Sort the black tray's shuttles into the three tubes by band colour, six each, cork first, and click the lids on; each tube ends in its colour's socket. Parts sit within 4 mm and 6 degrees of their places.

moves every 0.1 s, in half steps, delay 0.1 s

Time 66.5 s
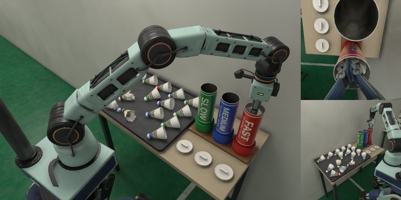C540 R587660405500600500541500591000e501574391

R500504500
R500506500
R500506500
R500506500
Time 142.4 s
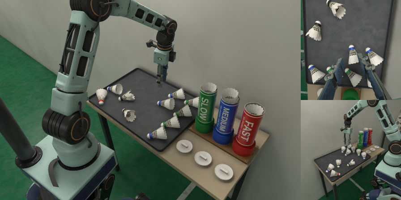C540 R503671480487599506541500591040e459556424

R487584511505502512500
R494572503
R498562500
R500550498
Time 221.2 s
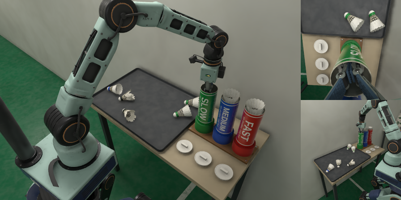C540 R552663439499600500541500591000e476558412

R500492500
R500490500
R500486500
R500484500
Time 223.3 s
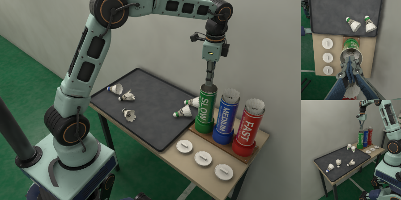C540 R551637439500600500541500591000e470552408

R457476529500492504500
R444502539502486504500
R434528543501480508540
R434550543501474510500
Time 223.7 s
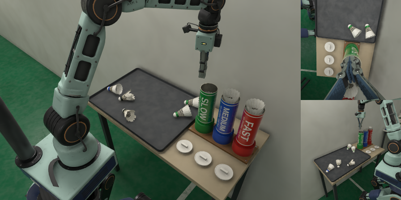C540 R541635445497600500533500594000e465549408

R438564541501470510500
R445576535501468512500
R451584532501468512500
R464588525503470512500
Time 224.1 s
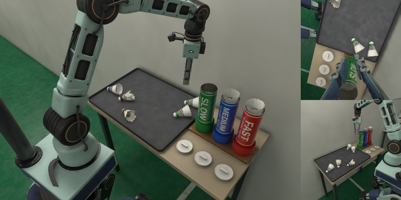C540 R528649454489599499511502599036e466552412

R470590520503470512500
R477594512501474510500
R483592511501478508500
R490586505501484506500
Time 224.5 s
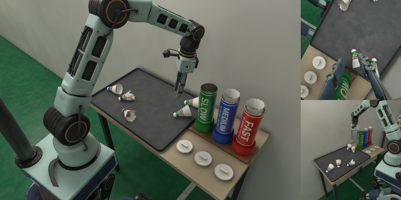C540 R522669458481598497490501599040e472559418

R494580501502488504500
R498568502
R498558502
R500548502
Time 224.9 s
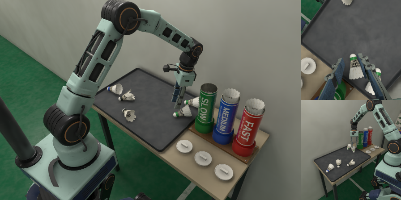C540 R521686458479598496483500598040e478566422

R500542500
R500540500
R498540500
R500538500
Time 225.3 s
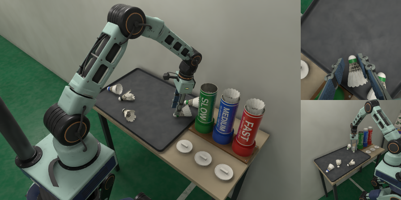C540 R521695458479598496483500598040e481570424

R500534500
R500524500
R500516500
hold
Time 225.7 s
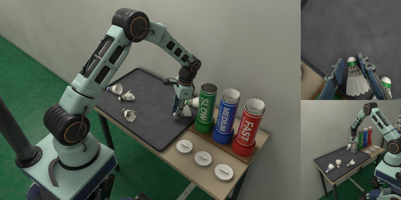C540 R521701458479598496483500598040e483573426

hold
R500500500500500500481
hold
hold
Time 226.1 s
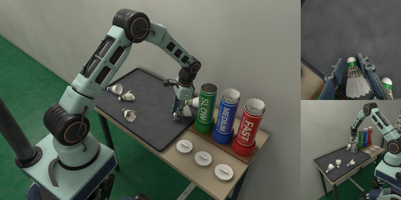C540 R521702458479598496483500598032e483573426

hold
hold
hold
R500494500
R500488500
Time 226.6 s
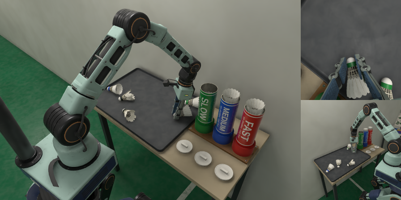C540 R521702458479598496483500598025e483573426

R500476500
R500468500
R500456500
R500444500
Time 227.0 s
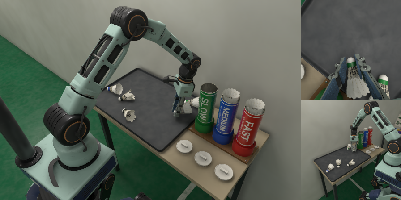C540 R521695458479598496483500598025e480569424

R500432500499502494500
R502424500497504486500
R504420498498508478500
R506422497496510472500
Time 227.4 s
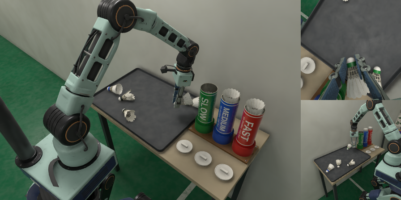C540 R521679458489599496486502599025e470559420

R506432497495512469500
R508438497495512467500
R510444495495512465500
R511446493495512465500
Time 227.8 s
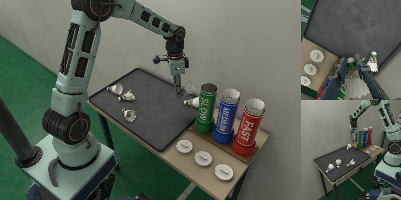C540 R523665457513599493496507600025e455549416

R511450493495512467500
R513450493495512467500
R513452493495512467500
R513454491495510467500
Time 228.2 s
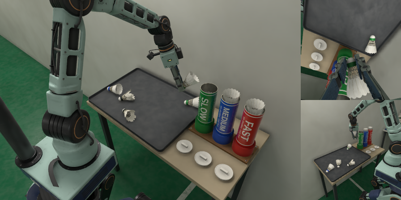C540 R526654455536593488508510599025e444545413

R515454489495510467500
R519454488497512466500
R521454488497512466500
R523456486495512465500
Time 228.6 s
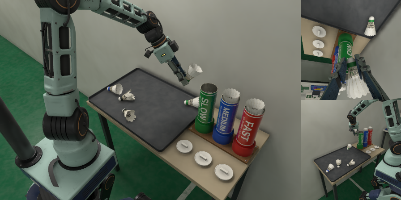C540 R529644453556581482518509598025e437543411

R526456482495512467500
R530458478495512465500
R536460473495512465500
R543468471497512468500
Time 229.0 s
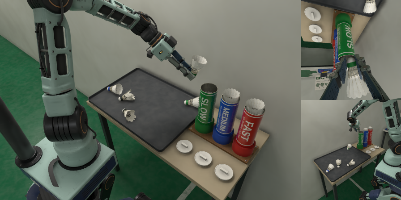C540 R536635448572564474528506596025e432544413

R549480466497512470500
R549496464496510472500
R543518471496508476500
R532536479498506482500
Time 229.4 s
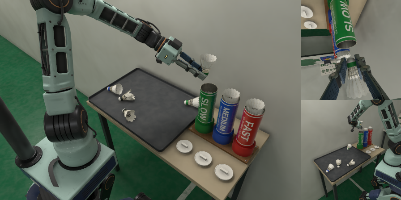C540 R546634441581548467537502593025e430550424

R519542488
R509538493
R502524496
R500516500
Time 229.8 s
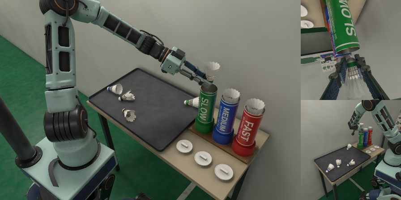C540 R549641440583544466538501593025e430555432

R500508500
R500502500500500500540
R500500500500500500540
R500500500500500500540
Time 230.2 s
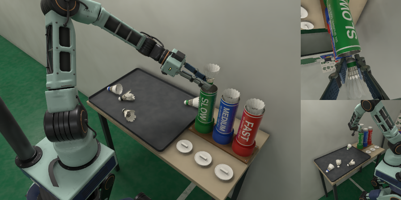C540 R549642440583544466538501593031e430556432

R500500500500500500540
R500500500500500500538
hold
hold
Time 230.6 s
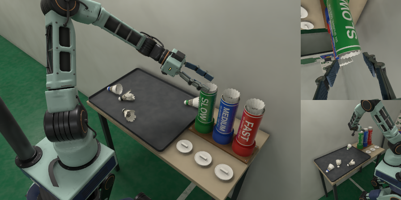C540 R549642440583544466538501593080e430556432

hold
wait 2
R500494500
R500488500
R500478504
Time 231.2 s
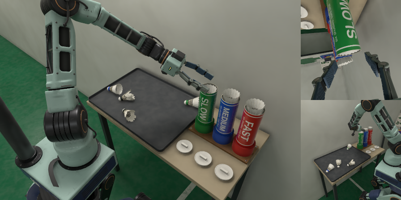C540 R549641440583544466538501593080e430555431

R497470510502500502500
R494466524503500508500
R491470537507498515500
R488486551508498521500
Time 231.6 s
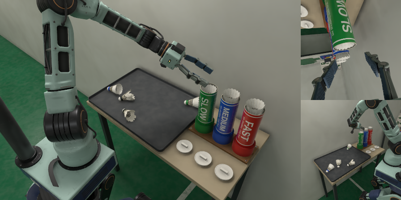C540 R548634444580550468537500593080e432551425

R485502559510498525460
R483516559512498529460
R484524553513496531461
R486530551515496533500
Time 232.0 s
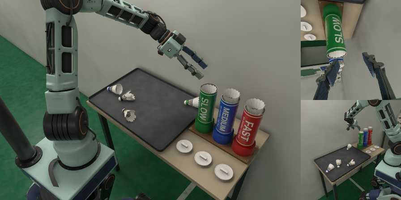C540 R544637457568568474535500593055e438549422

R488534545513496533500
R488536543515496533500
R489536537515498531500
R489538535515498533500
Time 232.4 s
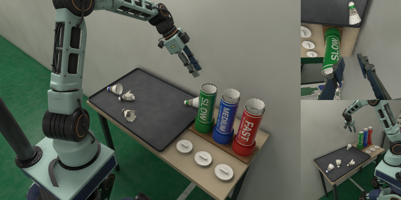C540 R541644466550585483534499594039e447551423

R491540531513496533500
R492542529513496531500
R492546527515496531500
R492548525515496533500
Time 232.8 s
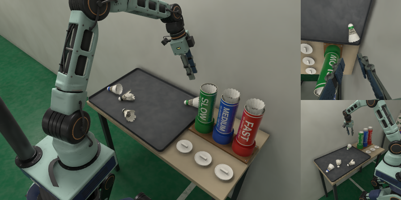C540 R539653473529596493532498595039e458555423

R494550522515498533500
R492554521515498531500
R492560519515496533500
R495566516513496531500
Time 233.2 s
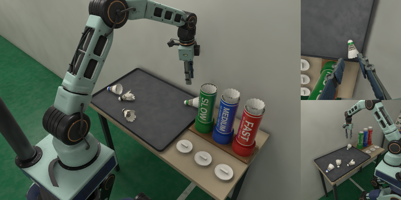C540 R538665478504600504530495595039e471562424

R495574514514498529500
R495576510510498523500
R498576504507498517500
R500566504505500508500
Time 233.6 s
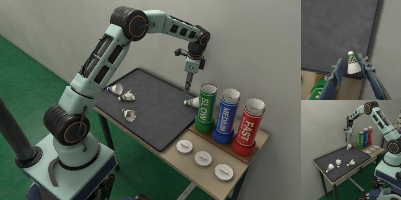C540 R537681480486598510530494595039e483573425

R500558500
R500546500
R500542498
R500540498
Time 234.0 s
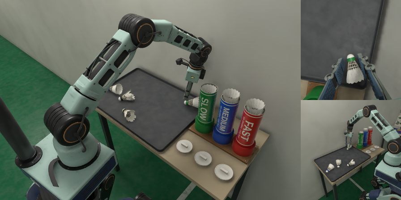C540 R537692480485598512530493595039e487578426

R500540498
R500538500
R500532500
R500522500
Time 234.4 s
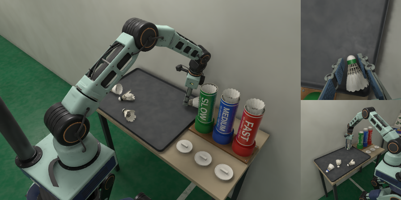C540 R537700480485598512530493595039e489582428

R500514500
R500508500
R500502500
hold
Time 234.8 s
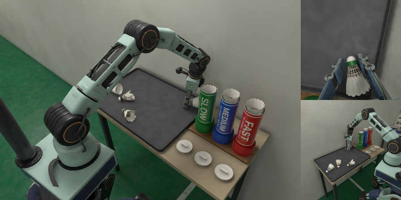C540 R537702480485598512530493595039e489583428

R500498500500500500482
R500500500
hold
hold
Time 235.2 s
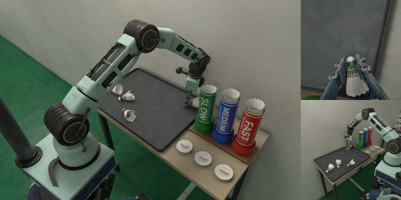C540 R537702480485598512530493595025e489583428

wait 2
R500494500
R500488500
R500476500
R498464500
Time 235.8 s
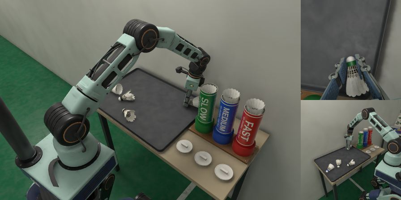C540 R537700480485598512530493595025e489582428

R498452500
R500440500498500498500
R502428500497500494500
R502418498493500487500
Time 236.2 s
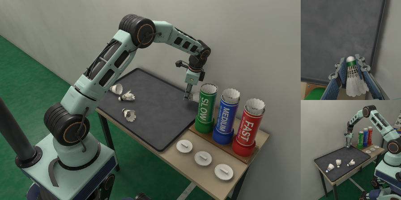C540 R537689480487598511530493595025e484574426

R502416494490502477500
R505416490487502469500
R505420488485502467500
R505430486485504469500
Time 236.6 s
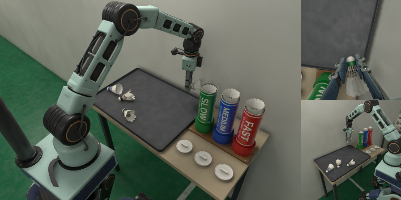C540 R537670478505600504530494595025e470562425

R505438484485504467500
R505438482485502467500
R506442480485502467500
R508446479485504467500
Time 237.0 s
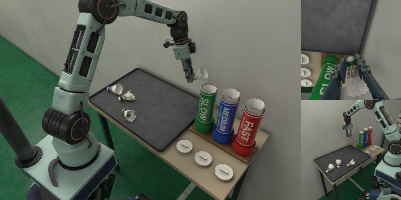C540 R539656475529595494531497595025e456555425

R508448475485504465500
R508450471485504467500
R511452467485504467500
R511454465485504467500
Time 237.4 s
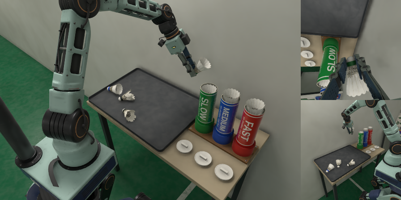C540 R540645469552584483533498594025e444552425

R511454461485504467500
R514456455485504465500
R514462447485504465500
R515470439485504467500
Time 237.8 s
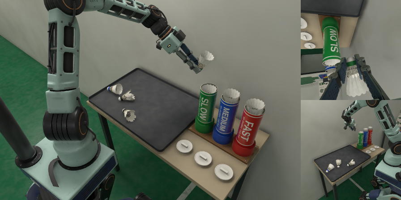C540 R543635460570566474535499594025e434551425

R518482431485504469500e467506511
R520498431486502471500
R517520441490502477500
R510536453493502483500
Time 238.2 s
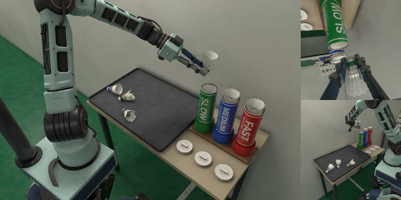C540 R547633445583546467537500593025e427554430

R507540470
R503536486
R503528492
R500518498
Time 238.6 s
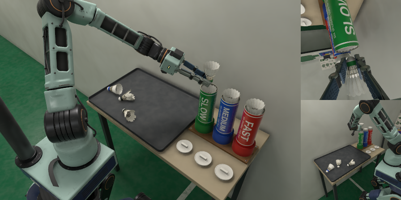C540 R549641440585541466538500593025e425559436

hold
R500502500500500500540
R500500500500500500540
R500500500500500500540
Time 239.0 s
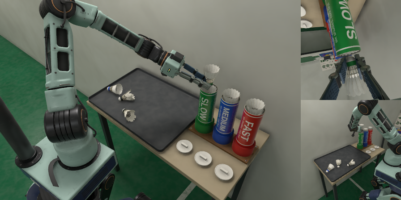C540 R549642440585541466537500593032e425560437

R500500500500500500540
R500500500500500500530
hold
hold
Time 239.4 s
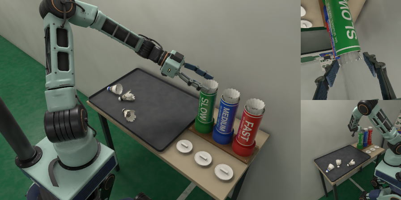C540 R549642440585541466537500593080e425560437

hold
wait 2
R500494500
R498488502
R494478505
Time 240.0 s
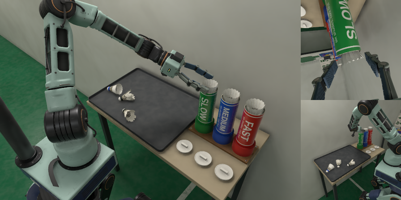C540 R549641440585541466538500593080e425559436

R485472509
R472472518500500502500
R457476529500500504500
R440482541503502506500
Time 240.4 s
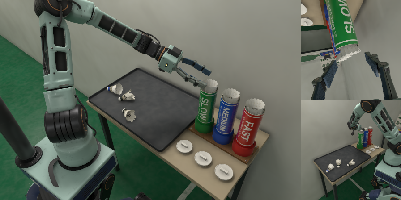C540 R544636443584542466537500593080e423554430

R430488546505502510500
R421496552507502517500
R417500555508502519460
R413504557510502521460
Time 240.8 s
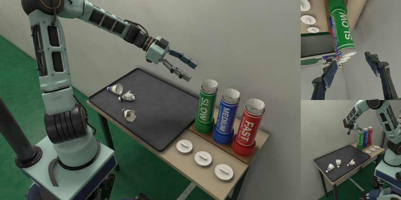C540 R528634453580551467538500592080e421550423

R411508559510502525460
R411512559512502527464
R413514559512502529500
R415516557514502529500
